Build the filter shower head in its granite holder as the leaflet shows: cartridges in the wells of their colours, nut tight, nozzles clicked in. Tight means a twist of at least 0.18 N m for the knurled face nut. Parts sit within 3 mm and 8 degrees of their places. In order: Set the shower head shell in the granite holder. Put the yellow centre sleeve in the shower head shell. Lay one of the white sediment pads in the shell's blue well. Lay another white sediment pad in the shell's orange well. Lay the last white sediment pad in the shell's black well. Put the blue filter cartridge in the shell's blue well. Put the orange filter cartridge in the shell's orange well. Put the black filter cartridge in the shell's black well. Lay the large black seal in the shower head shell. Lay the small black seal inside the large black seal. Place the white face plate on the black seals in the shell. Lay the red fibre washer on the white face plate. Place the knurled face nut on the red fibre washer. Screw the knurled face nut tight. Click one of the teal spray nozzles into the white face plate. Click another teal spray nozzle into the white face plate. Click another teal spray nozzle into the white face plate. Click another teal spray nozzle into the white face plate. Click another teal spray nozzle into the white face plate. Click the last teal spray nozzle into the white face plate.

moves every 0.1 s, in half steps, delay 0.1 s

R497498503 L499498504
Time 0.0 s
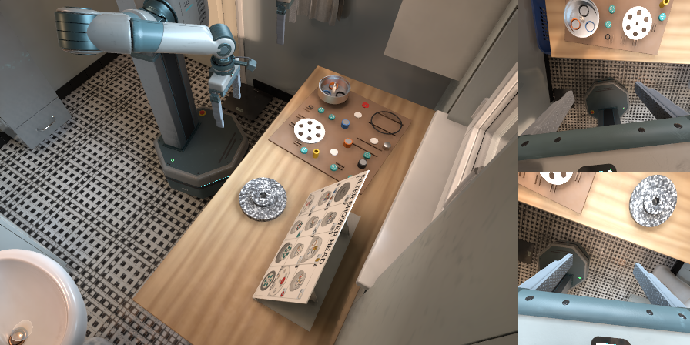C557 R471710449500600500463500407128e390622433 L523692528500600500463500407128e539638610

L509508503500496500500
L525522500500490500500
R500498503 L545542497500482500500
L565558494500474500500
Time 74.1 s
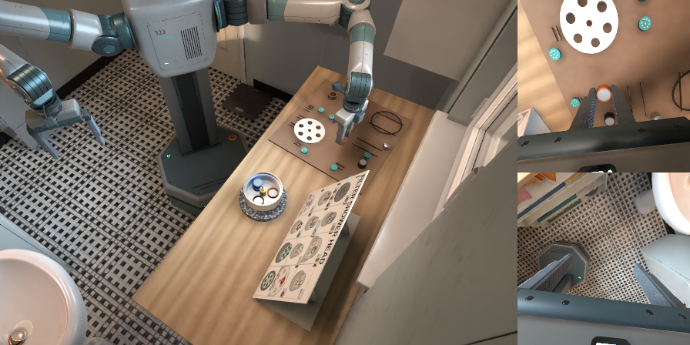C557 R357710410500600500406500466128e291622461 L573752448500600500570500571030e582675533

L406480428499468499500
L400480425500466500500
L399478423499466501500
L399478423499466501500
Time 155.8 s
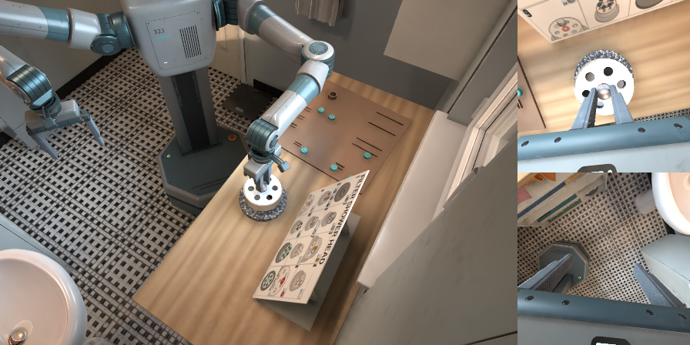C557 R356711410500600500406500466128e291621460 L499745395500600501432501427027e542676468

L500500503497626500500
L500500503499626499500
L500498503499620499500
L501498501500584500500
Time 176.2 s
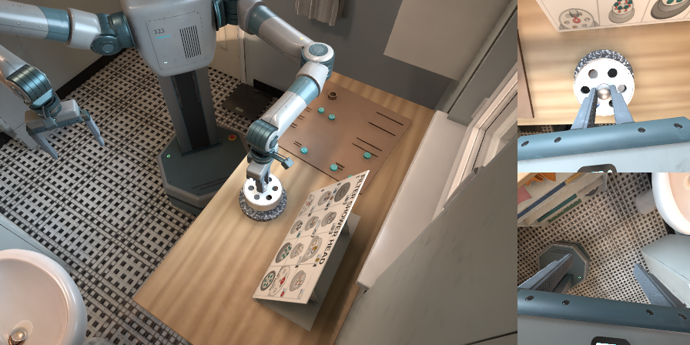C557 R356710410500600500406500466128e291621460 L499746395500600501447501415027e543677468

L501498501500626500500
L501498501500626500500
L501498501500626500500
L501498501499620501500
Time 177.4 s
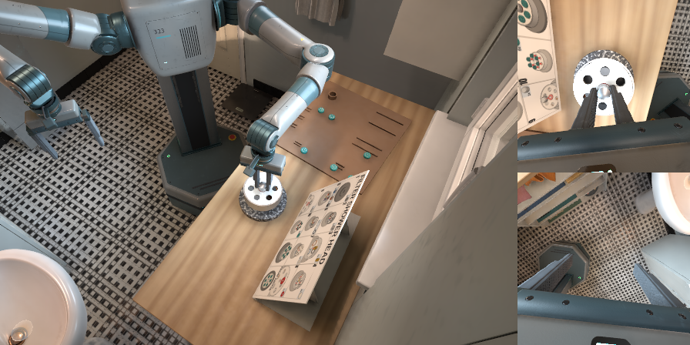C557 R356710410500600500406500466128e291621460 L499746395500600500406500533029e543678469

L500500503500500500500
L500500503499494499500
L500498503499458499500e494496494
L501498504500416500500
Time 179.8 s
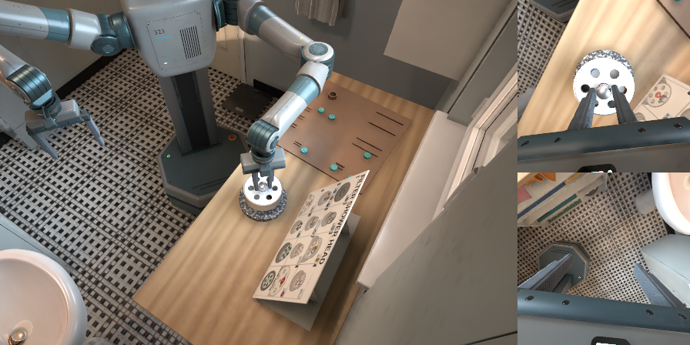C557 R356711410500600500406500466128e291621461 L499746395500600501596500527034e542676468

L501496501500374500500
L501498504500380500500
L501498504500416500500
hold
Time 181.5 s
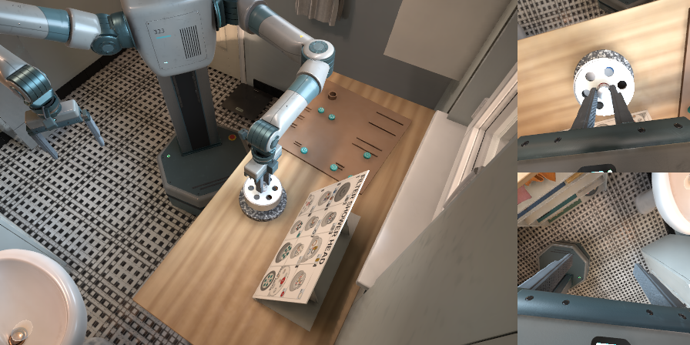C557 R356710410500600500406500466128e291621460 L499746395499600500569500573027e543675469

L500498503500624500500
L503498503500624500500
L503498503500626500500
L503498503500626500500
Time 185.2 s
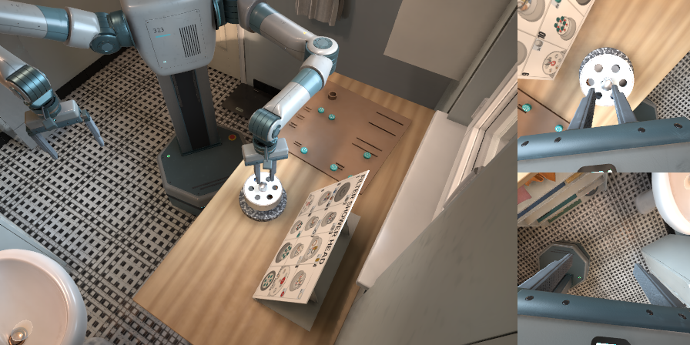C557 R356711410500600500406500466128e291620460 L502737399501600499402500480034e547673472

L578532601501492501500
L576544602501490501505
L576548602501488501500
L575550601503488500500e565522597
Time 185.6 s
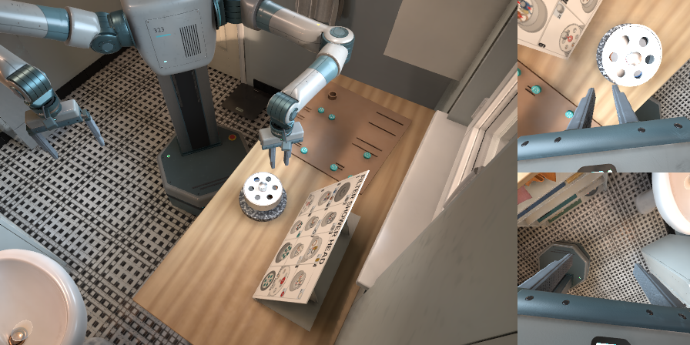C557 R357710410500600500406500466128e291620460 L515740416500600499403500475039e561675487

L575548601503488500500
L575548601503488500500
L572550598501490501500
L569550590500492500500
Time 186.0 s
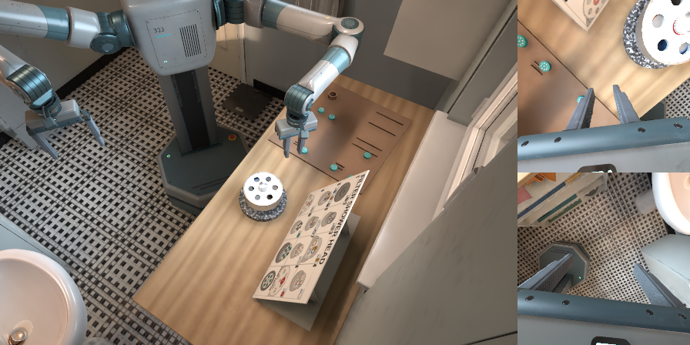C557 R357710410500600500406500466128e291620460 L528749433500600500405500468039e573679506

L555548573500494500500
L540542553
L520526531
L509512514
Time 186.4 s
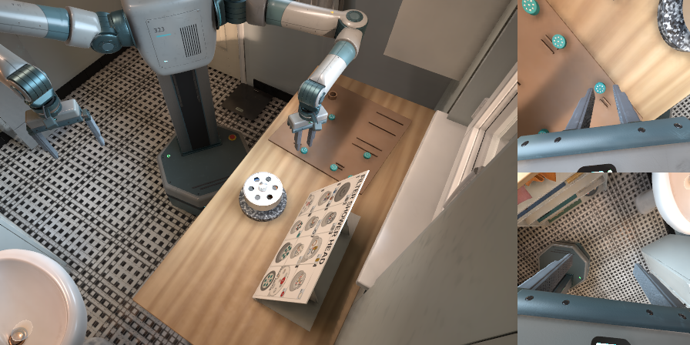C557 R357710410500600500406500466128e291620460 L538758447500600500407500464039e579683522

hold
hold
hold
L501502493
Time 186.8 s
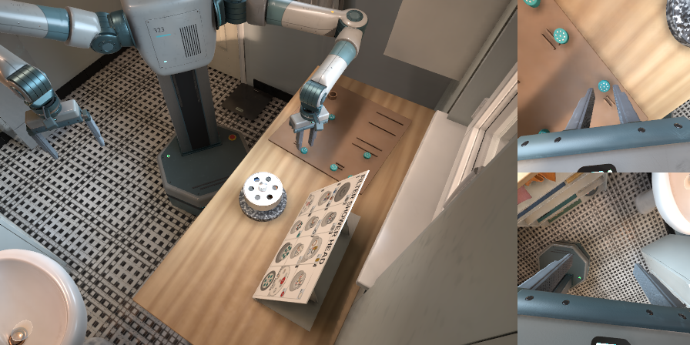C557 R357710410500600500406500466128e291620460 L540760448500600500407500464039e579684523

L503508486
L503516486
L501522493
L499524499
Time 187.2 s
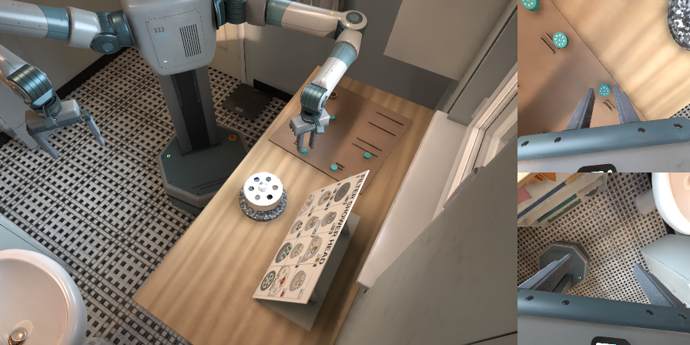C557 R357710410500600500406500466128e291620460 L540762446500600500407500464039e579685522

L499520501500498500500
L499512501
hold
L501500501500500500500
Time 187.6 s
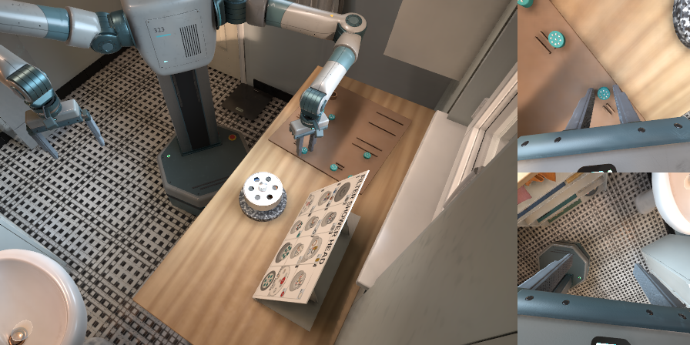C557 R357710410500600500406500466128e291620460 L540766446500600500407500463039e579687521

hold
L500498503500500500475
hold
hold
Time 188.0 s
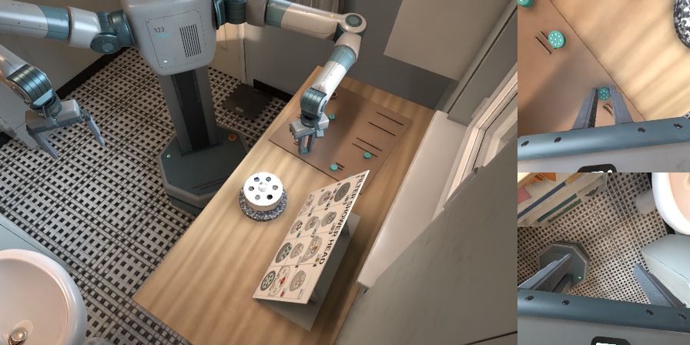C557 R357710410500600500406500466128e291620460 L540766446500600500407500463025e579687521

hold
L499492499
L496478496
L489460489
L481448479
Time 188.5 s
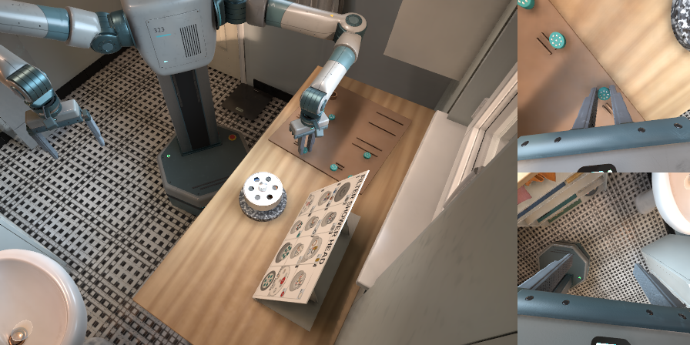C557 R357710410500600500406500466128e291620460 L540764446500600500407500463025e579686521

L477446475
L477452475
L483464483
L491478492
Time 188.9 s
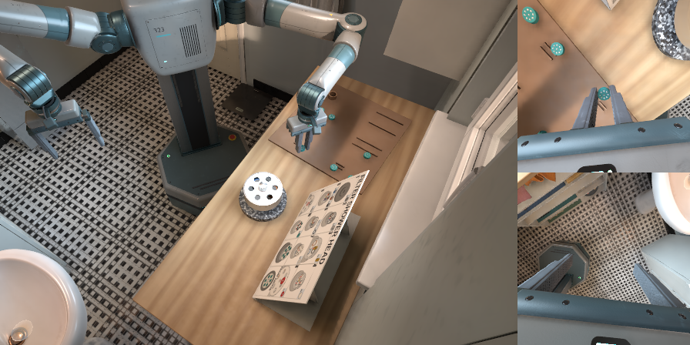C557 R357710410500600500406500466128e291620460 L536755441500600500407500463025e577683516

hold
hold
hold
hold
L488492483
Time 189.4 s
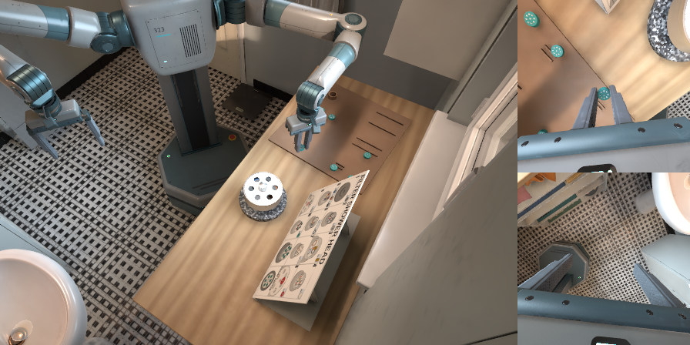C557 R357710410500600500406500466128e291620460 L535753440500600500407500463025e577682515

L477482461500498500500
L460472433500496500500
L449466414500494500500e455480406
L442460402499492499500
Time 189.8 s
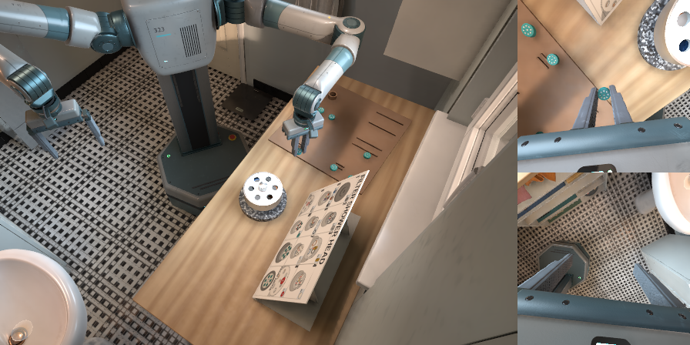C557 R357710410500600500406500466128e291620460 L531750432499600501408500462025e574681508

L439458396499490499500
L438456395499488499500
L438458395497486500500
L438458395497488500500
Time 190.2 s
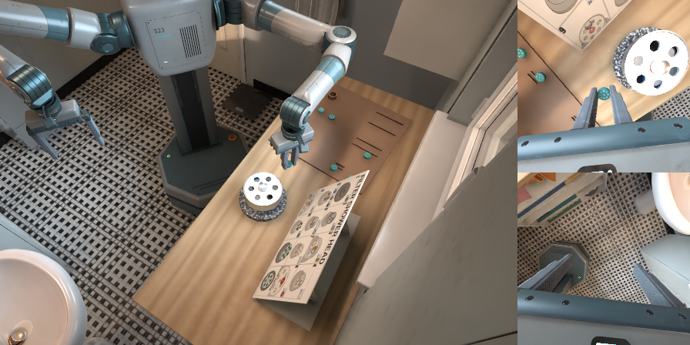C557 R357710410500600500406500466128e291620460 L520743413500600501410501456025e563677490

L439462396497488500500
L441474397499490499500
L444492403499492499500
L458516428496494499500
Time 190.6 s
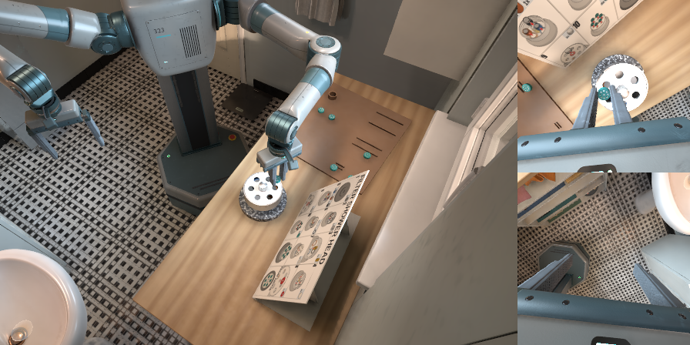C557 R356710410500600500406500466128e291620460 L509738394500600502414500450025e548674473

L475532456496496499500
L491532483
L499520496
L501508501
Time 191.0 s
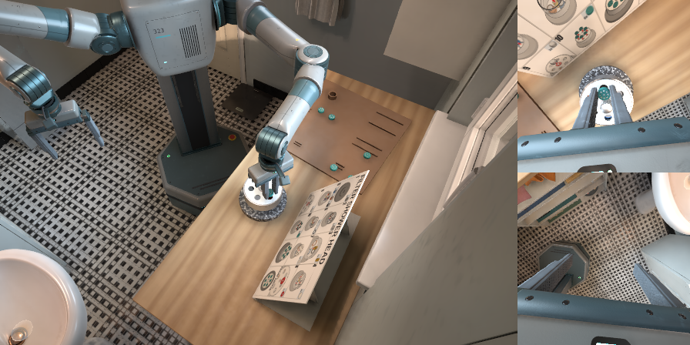C557 R356710410500600500406500466128e291620460 L505742386500600500415500448025e538676465

hold
hold
hold
hold
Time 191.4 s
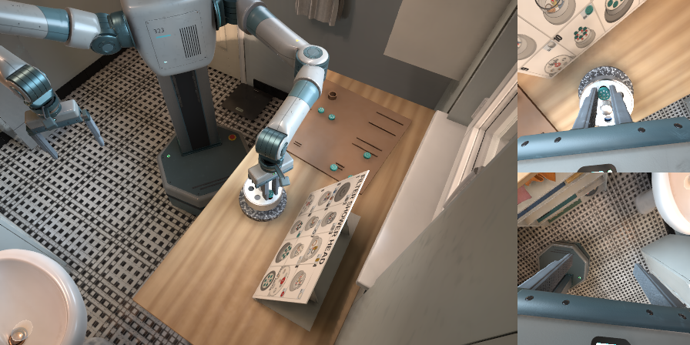C557 R356710410500600500406500466128e291621460 L505743386500600500415500448025e538677465

L503508503
L503516503501500501500
L503518503
L501516501
L500516503
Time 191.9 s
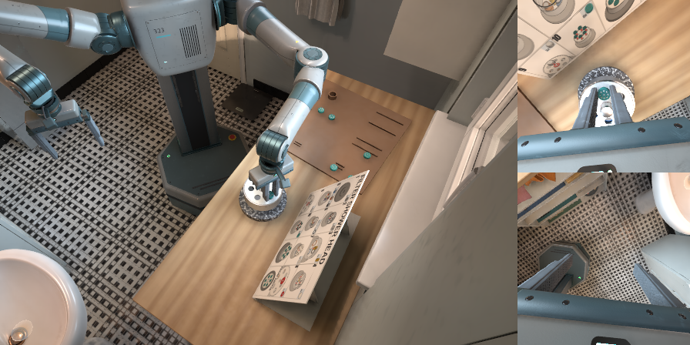C557 R356710410500600500406500466128e291621460 L505745386500600501415500448025e537678465

L501516504
L501516504
L501516504
L500514506
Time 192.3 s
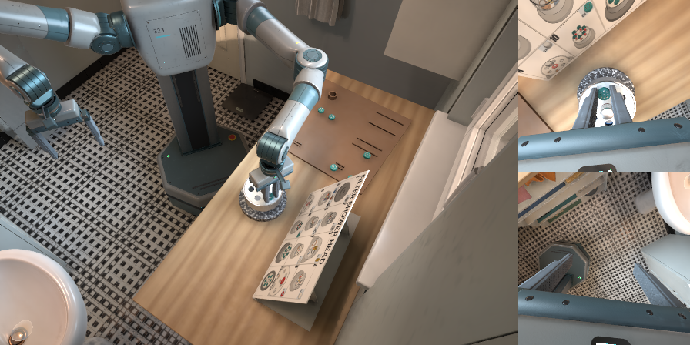C557 R356710410500600500406500466128e291620460 L505747386500600500415500448025e537679465

L500510506
L500502506
L500496506
L500494506
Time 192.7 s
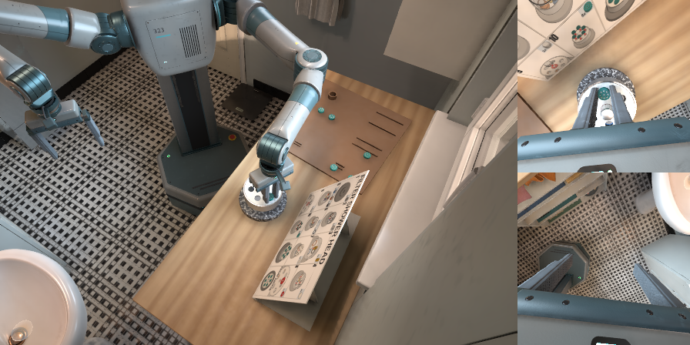C557 R356711410500600500406500466128e291620460 L505748386500600500415500448025e537680465

hold
hold
hold
hold
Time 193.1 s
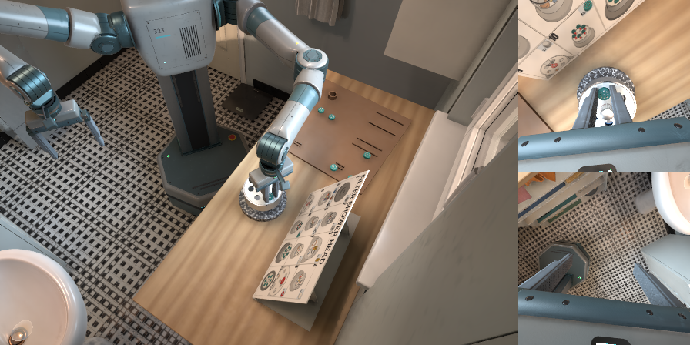C557 R356710410500600500406500466128e291621460 L505747386500600501415500448025e537679465

hold
L503502503
L503508503
L501512504
L500516503
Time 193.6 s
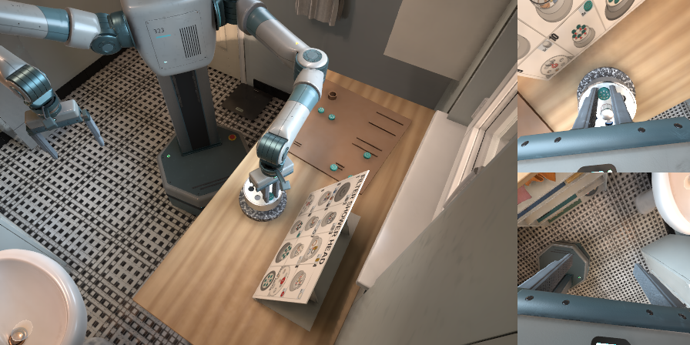C557 R356710410500600500406500466128e291620460 L505748386500600501415500448025e538679465

hold
L501514504
L500504506
L500496506
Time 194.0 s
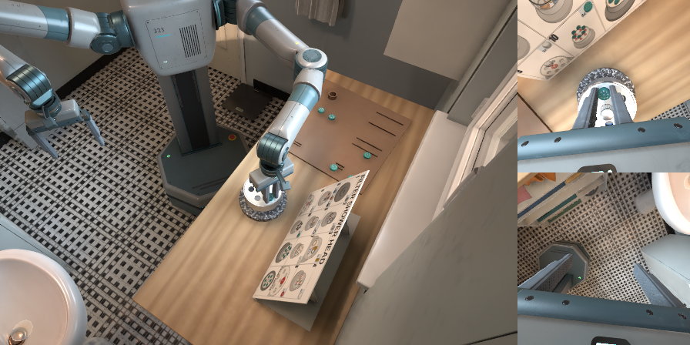C557 R356710410500600500406500466128e291620460 L505748385500600500415500448025e537680465

L500494506
hold
hold
hold
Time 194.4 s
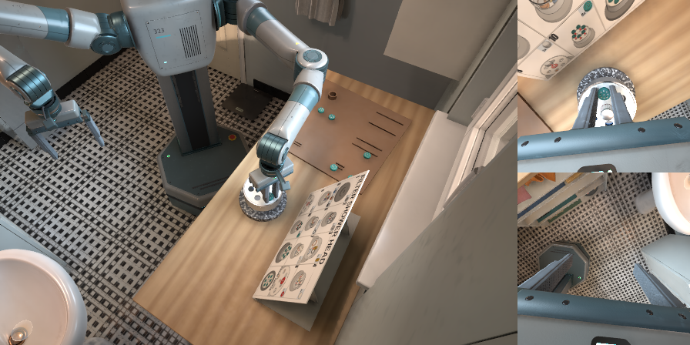C557 R356710410500600500406500466128e291621460 L505748386500600501415500448025e537679465

hold
L501496504499500501515
L501496504499500501507
L501494504
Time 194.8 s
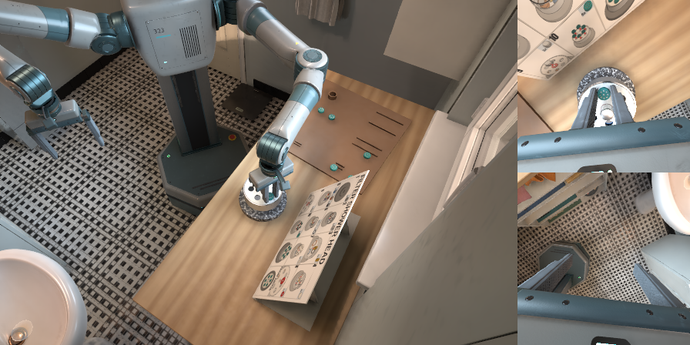C557 R356710410500600500406500466128e291621460 L505747386500600501415500448040e538679465

L500474503
L503452506
L515438531
L530440560
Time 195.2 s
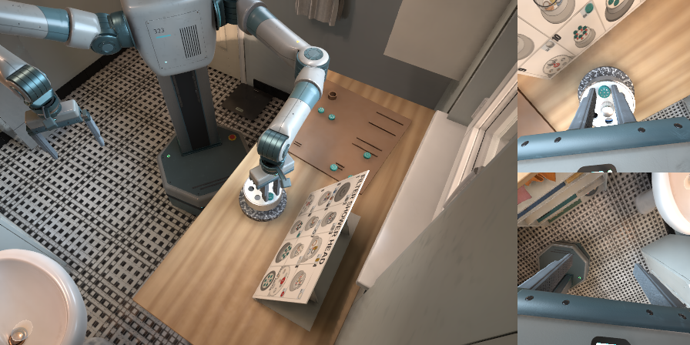C557 R356710410500600500406500466128e291621460 L505744386499600500415499448032e538677465

L546460590
L555486610
L558508618
L558518621503500500507e585506594
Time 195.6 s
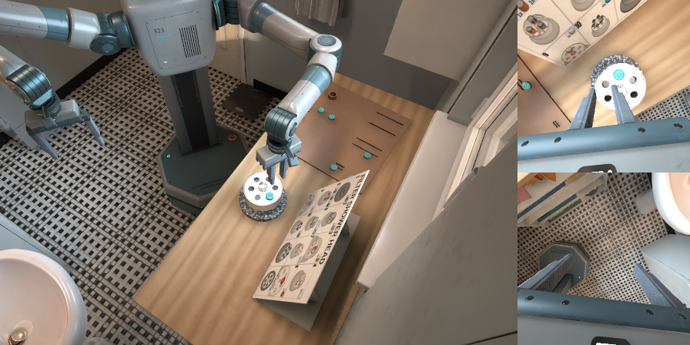C557 R356710410500600500406500466128e291621460 L512736399500600499415499448032e551674476

L557524620
L558524621
L558524621
L558524621
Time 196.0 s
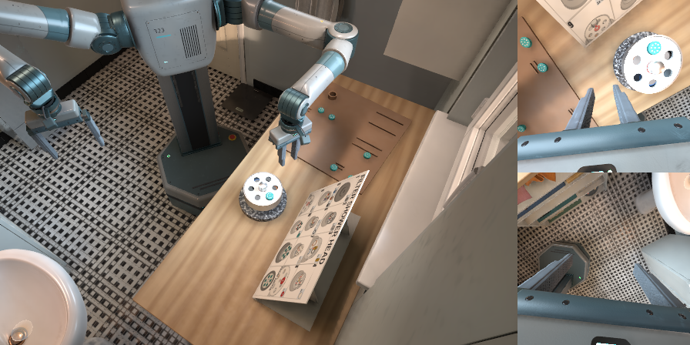C557 R356710410500600500406500466128e291621460 L522740420500600500415500448039e566675493

L558526621
L558526621
L558526621
L558524618
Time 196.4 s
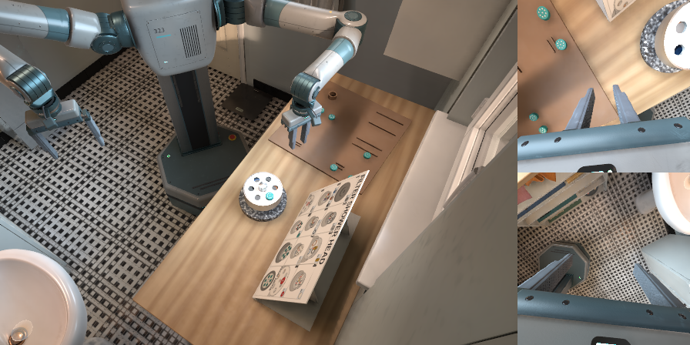C557 R357710410500600500406500466128e291621460 L532744441500600500415500448039e576678514

L557524620e533504627
L557522617
L555522618
L555524618
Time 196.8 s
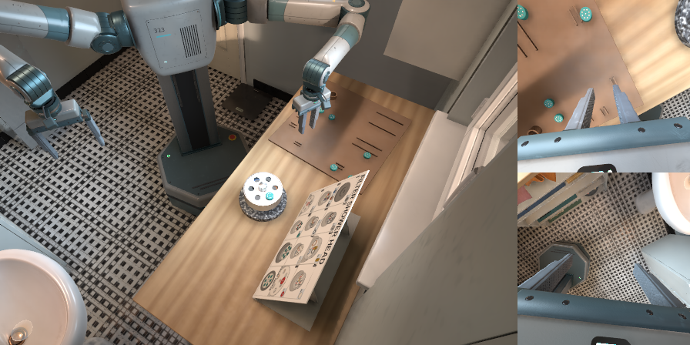C557 R357710410500600500406500466128e291620460 L542749462500600500415500448039e583679537

L557524620
L557524617
L555526612
L551528605
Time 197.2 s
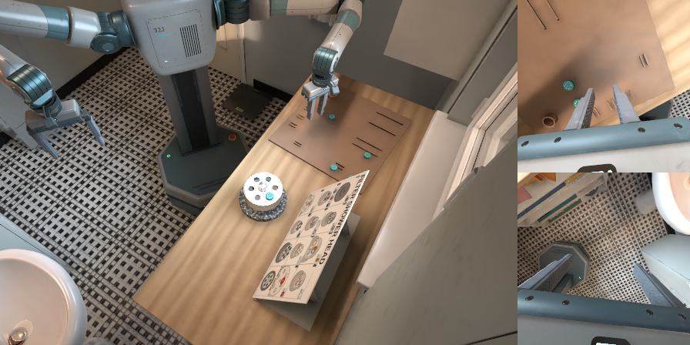C557 R357710410500600500406500466128e291620460 L553753483500600500415500448039e583681562

L541530587
L528528563
L515518537
L506508517
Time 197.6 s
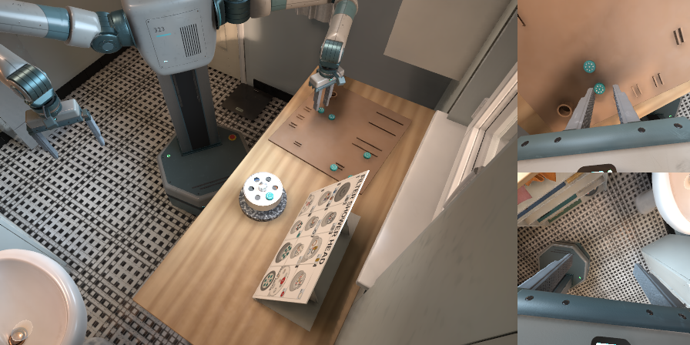C557 R357710410500600500406500466128e291620460 L561759499500600500415500448039e580680581

hold
hold
hold
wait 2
L497498500
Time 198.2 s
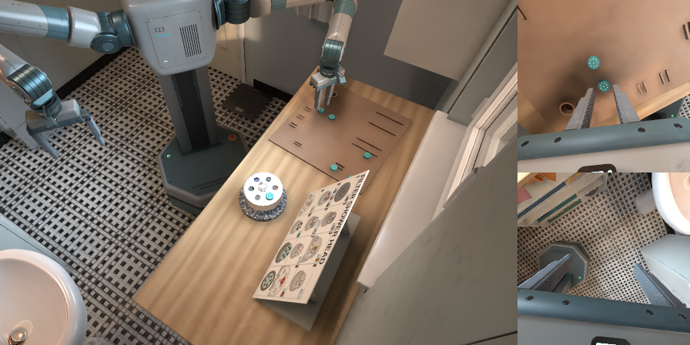C557 R357710410500600500406500466128e291620459 L561760501500600501415500448039e580680583

hold
L497498500
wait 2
L499506501499498499500
L499516501
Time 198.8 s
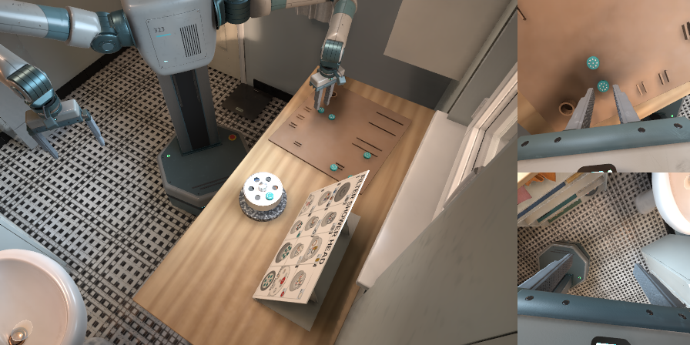C557 R357710410500600500406500466128e291620459 L561760500500600501415500448039e580680582

L497524503
L499524501
L499520501
L499514501
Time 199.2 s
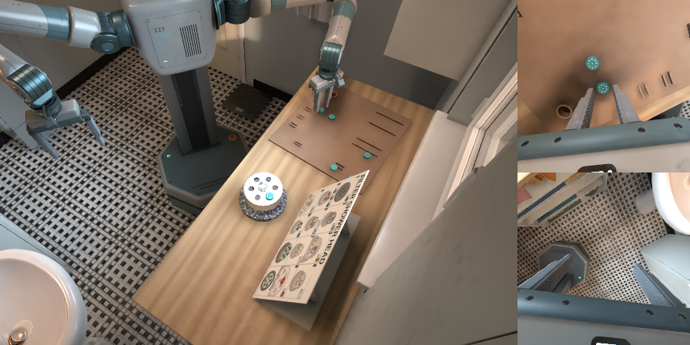C557 R357710410500600500406500466128e291620459 L561763501500600500415500447039e580680582

L499508501
L499504501
hold
hold
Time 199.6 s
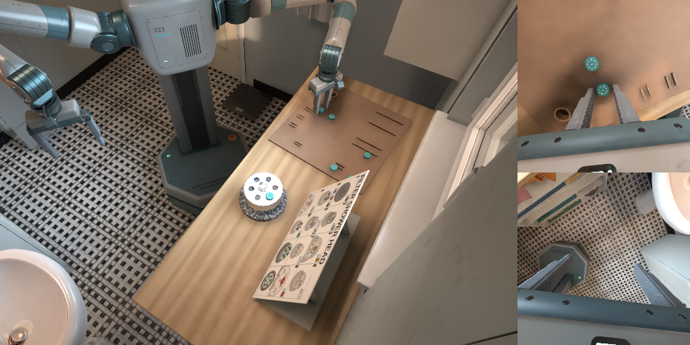C557 R357710410500600500406500466128e291620459 L561766500500600500415500447039e580681582

L499498501500500500475
hold
hold
hold
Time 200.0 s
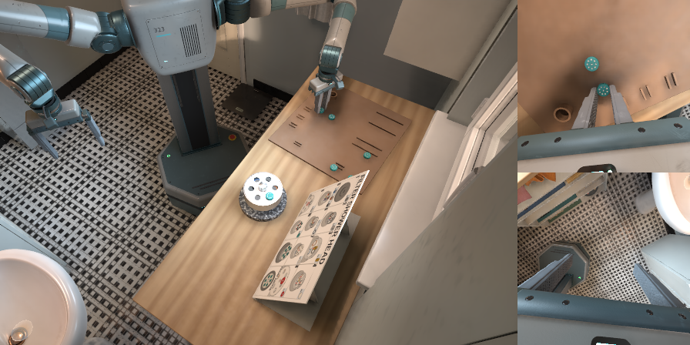C557 R357710410500600500406500466128e291620459 L561766500500600500415500447025e580681581

L499496501
L497484500
L494468494
L488454483
L483446472
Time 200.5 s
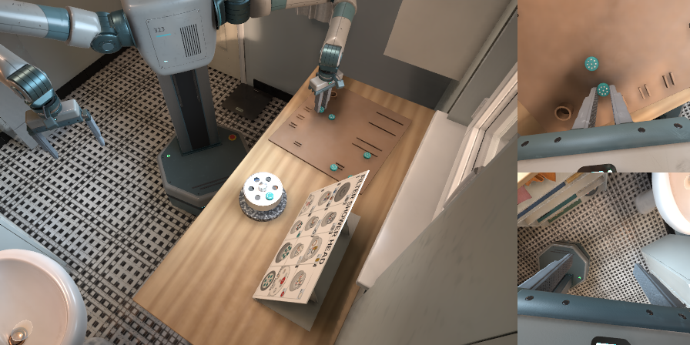C557 R357710410500600500406500466128e291620459 L561764500500600500415500447025e580681582

L480448469
L481456473
L487472485
L494486494
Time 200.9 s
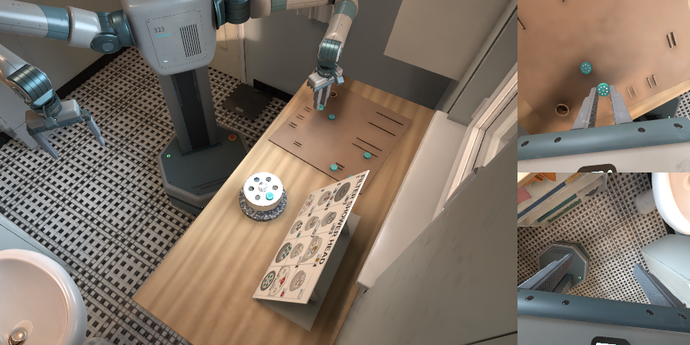C557 R357710410500600500406500466128e291620459 L558755495500600500415500447025e581680576

hold
hold
hold
L486496483
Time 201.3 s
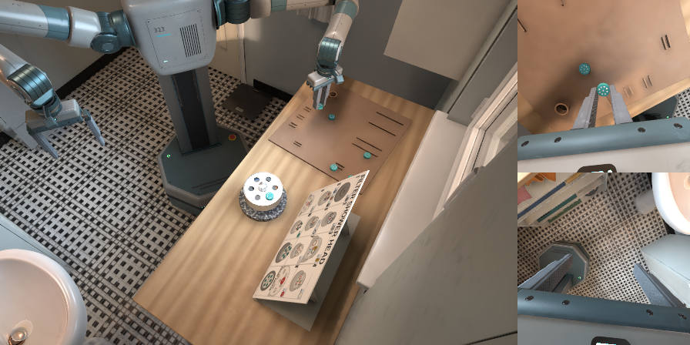C557 R357710410500600500406500466128e291620460 L557753494500600500415500447025e581680575

L470492462
L453486437e515500414
L440484419e514496391
L431482407
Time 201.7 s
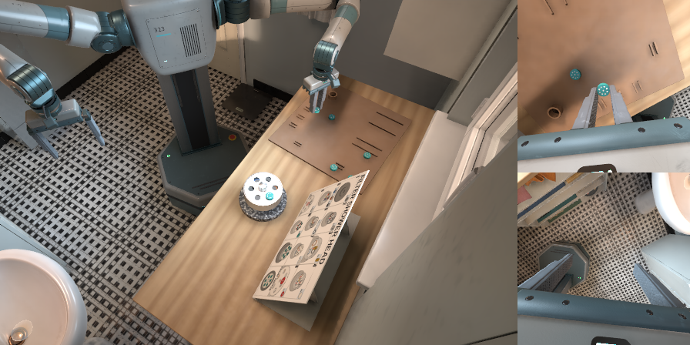C557 R357710410500600500406500466128e291620459 L552752486500600500415500447025e583681568

L427480403
L424480401
L424480401
L424480401e479492364
